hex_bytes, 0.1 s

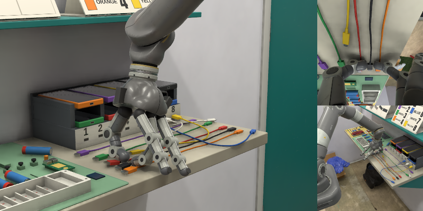R -62 345 1006, -16 96 -22, 73 -3 -68, 14, tips 0 -19 157, 30 122 159, 0 18 160, -30 124 157. Camera 352, 0 22 98, 100 1 0

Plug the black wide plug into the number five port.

800800800800800800E5A800800800800800800800800800800800800
